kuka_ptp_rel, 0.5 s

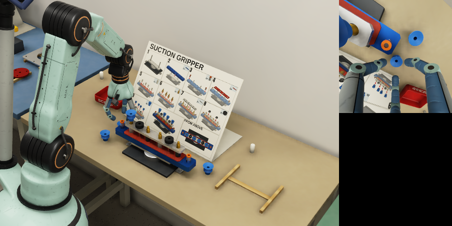R joints -26 2 124 -7 44 -75, 310 157 922, 0 0 -100, -27 96 0, 45, tips 0 -30 146, 27 16 146, -27 15 147. Torso joints 191. Base. Camera -428 -1112 1966, 49 65 -58, 81 -59 2

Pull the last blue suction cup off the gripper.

PTP_REL {A1 4.22, A2 -10.96, A3 -4.54, A4 2.16, A5 15.25, A6 5.40}
GRIP(45.6)
